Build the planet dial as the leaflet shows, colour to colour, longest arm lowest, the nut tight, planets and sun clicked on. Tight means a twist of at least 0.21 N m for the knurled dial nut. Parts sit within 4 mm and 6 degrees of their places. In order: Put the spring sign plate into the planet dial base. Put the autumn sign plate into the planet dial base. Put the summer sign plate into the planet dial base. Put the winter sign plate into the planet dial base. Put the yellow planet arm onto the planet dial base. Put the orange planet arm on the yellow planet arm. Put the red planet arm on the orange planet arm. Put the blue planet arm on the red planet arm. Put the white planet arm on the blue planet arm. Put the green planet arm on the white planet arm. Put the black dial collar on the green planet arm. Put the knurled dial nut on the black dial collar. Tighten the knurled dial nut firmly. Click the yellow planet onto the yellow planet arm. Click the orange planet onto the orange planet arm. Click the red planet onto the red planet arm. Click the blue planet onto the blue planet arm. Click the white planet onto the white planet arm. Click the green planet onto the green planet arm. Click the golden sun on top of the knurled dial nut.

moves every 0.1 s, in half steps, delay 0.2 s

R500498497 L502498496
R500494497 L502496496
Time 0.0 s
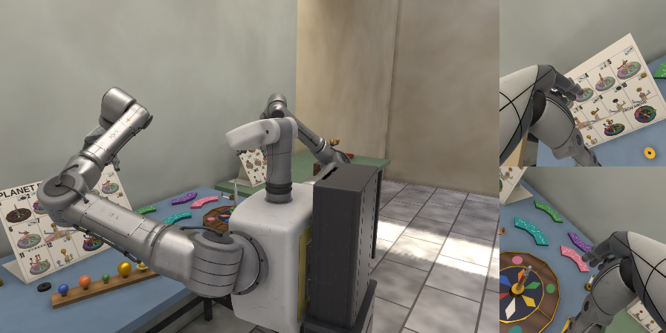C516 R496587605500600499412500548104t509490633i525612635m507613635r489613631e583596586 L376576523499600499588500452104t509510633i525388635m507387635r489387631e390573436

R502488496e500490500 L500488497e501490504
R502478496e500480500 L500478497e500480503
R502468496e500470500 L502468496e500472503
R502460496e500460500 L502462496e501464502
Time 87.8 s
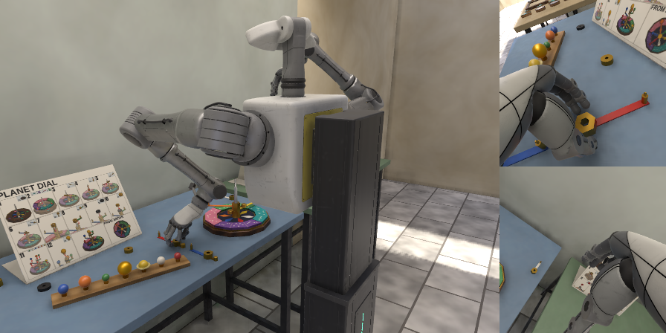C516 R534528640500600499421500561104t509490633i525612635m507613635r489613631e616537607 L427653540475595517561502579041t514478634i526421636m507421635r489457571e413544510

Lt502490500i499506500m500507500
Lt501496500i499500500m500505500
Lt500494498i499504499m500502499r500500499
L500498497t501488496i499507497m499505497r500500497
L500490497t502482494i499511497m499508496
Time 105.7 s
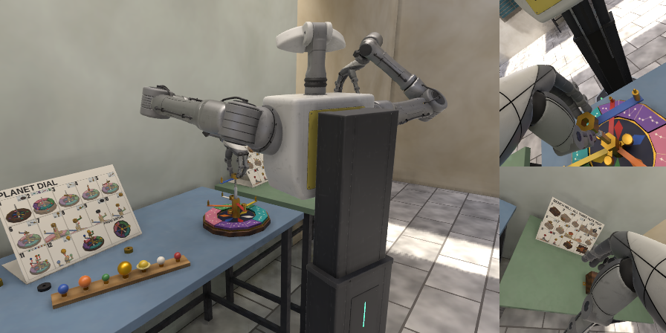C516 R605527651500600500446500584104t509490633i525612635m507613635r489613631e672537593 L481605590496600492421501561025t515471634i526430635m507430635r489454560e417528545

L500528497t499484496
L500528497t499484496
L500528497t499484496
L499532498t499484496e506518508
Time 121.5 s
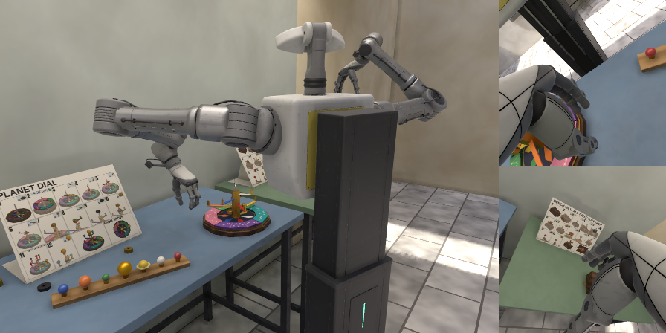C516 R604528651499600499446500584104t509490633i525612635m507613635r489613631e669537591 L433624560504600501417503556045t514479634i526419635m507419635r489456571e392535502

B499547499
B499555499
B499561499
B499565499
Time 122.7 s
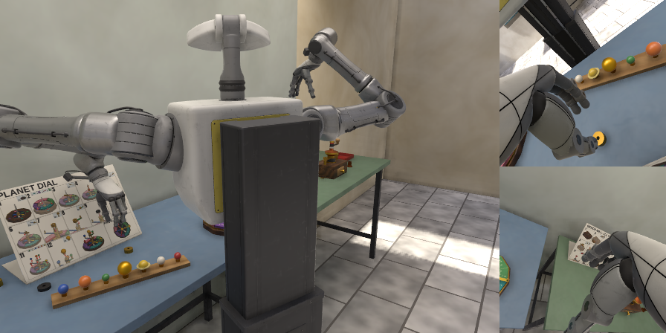C516 R545527610500600500447500585104t509490633i525612635m507613635r489613631e612537551 L374625522505600501418503557045t514479634i526419635m507419635r489456571e334535465

B500510500
hold
hold
hold
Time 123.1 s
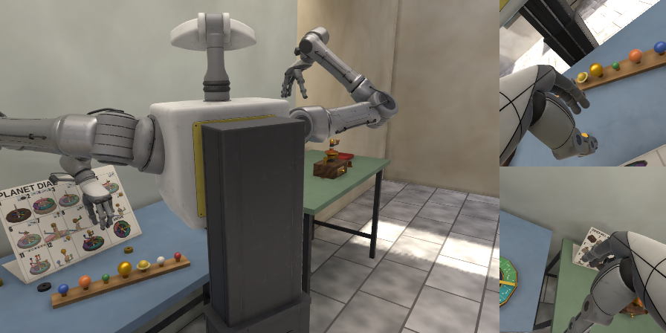C516 R541527607500600500447500585104t509490633i525612635m507613635r489613631e607537548 L370625519504600501418503557045t514479634i526419635m507419635r489456571e329535462

hold
hold
hold
hold
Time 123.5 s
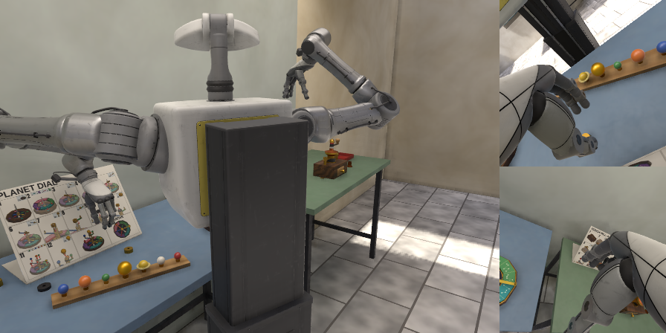C516 R541527607500600500447500585104t509490633i525612635m507613635r489613631e607537548 L370625519504600501418503557045t514479634i526419635m507419635r489456571e329535462

hold
L476482481
L450470458
L431474433
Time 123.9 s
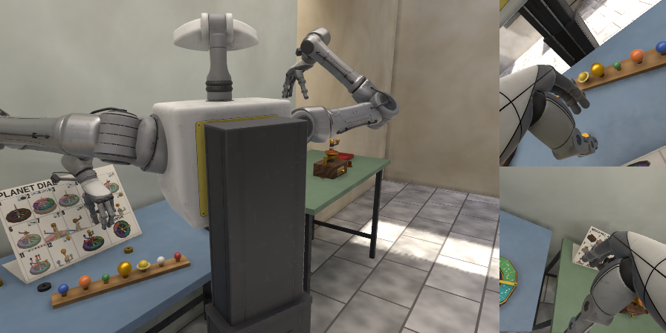C516 R541528608499600499447500585104t509490633i525612635m507613635r489613631e607537548 L366622517504600501418503557045t514479634i526419635m507419635r489456571e329534460

L427486412500498500500e492474421
L428494401500488500500
L431500396498474501500
L435506393498454501500
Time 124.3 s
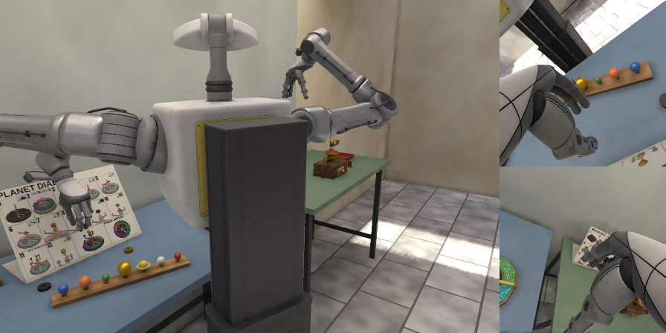C516 R541527607500600500447500585104t509490633i525612635m507613635r489613631e607537548 L353620501504600502415503553045t514479634i526419635m507419635r489456571e327529442

L436508395498438501500
L430514400497428500500
L423520411497426500500e523478418
L408526433498424501500
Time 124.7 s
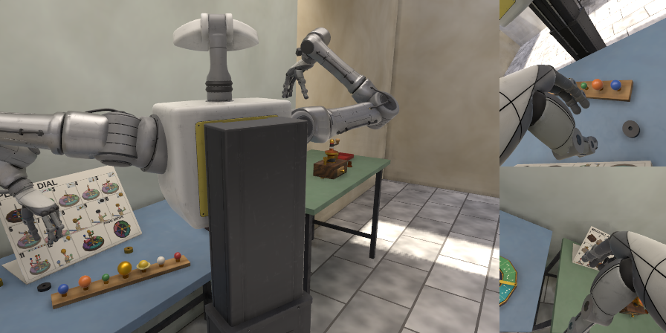C516 R541527607499600500447500585104t509490633i525612635m507613635r489613631e607537548 L338622480503600502401503513045t514479634i526419635m507419635r489456571e330524416

L393532459498422501500
L389534488498426501500
L392536511498432501500
L410536526498442501500
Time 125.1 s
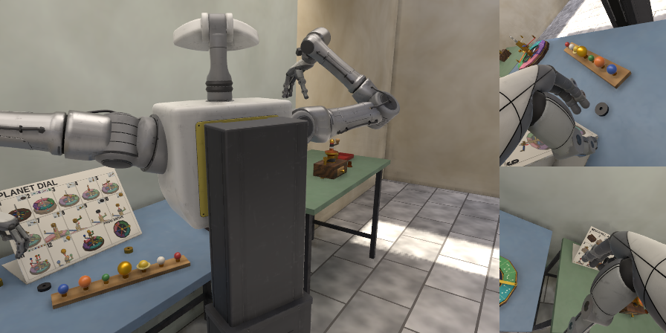C516 R541527607500600500447500585104t509490633i525612635m507613635r489613631e607537548 L316628471502600502409503458045t514479634i526419635m507419635r489456571e332525410

L429538530500454503500
L457540523500470503500
L481538511500484503500
L497524503501494502500
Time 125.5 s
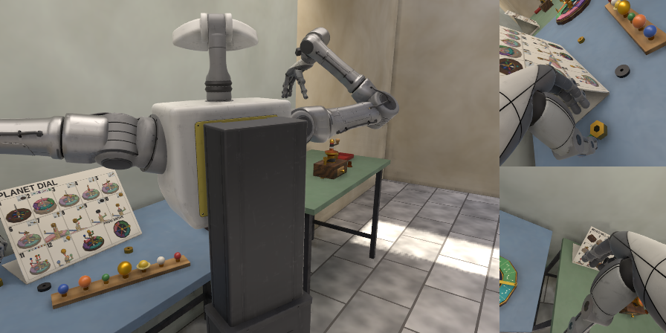C516 R541527607500600500447500585104t509490633i525612635m507613635r489613631e607537548 L299638476502600501431502428045t514479634i526419635m507419635r489456571e329533416

L501508502501498502500
hold
hold
hold
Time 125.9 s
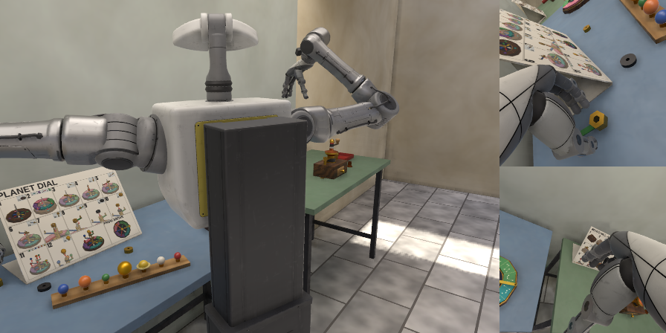C516 R541527607500600500447500585104t509490633i525612635m507613635r489613631e607537548 L299640476501600501432502427045t514479634i526419635m507419635r489456571e329535417

hold
L503498500
hold
hold
hold
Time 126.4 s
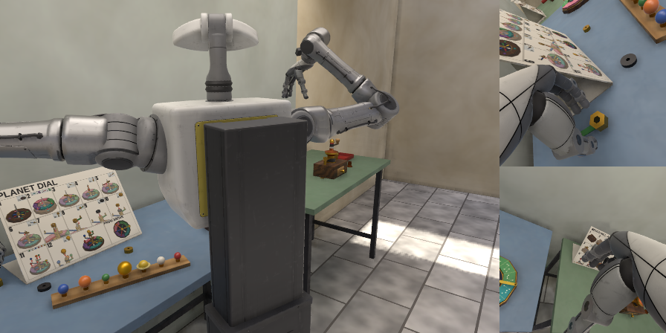C516 R541527607500600500447500585104t509490633i525612635m507613635r489613631e607537548 L299640477501600501432502427045t514479634i526419635m507419635r489456571e329535417

L507508502501498502500
L512520505e497518500
L515526508500498500500e497524503
L515526508e500524500
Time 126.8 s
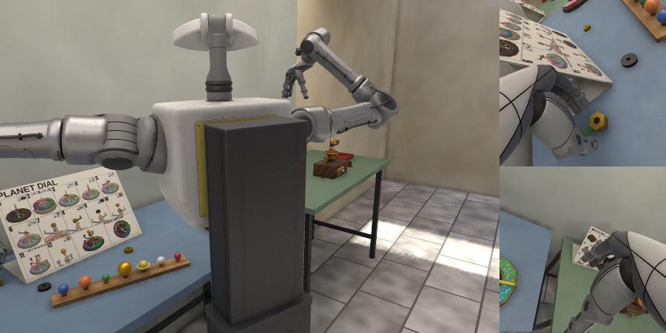C516 R541527607500600500447500585104t509490633i525612635m507613635r489613631e607537548 L301643478501600501432502426045t514479634i526419635m507419635r489456571e329536417

L515524508
L515522506
L511520504
L504518502
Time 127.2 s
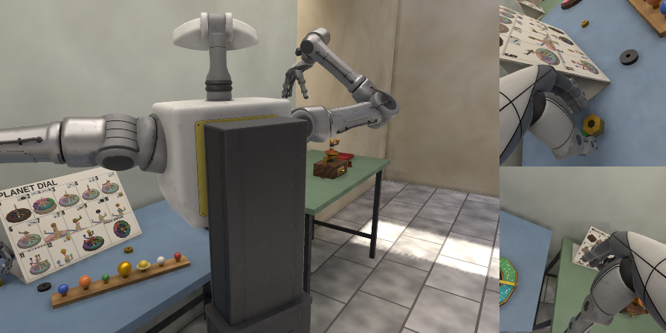C516 R541527607500600500447500585104t509490633i525612635m507613635r489613631e607537548 L303649479501600501433502426045t514479634i526419635m507419635r489456571e329540417

L502514499
L500512497t500498500i500501500m500502500
L502508499t501495500i500505500m500506500
Lt501492500i500508500m500509500
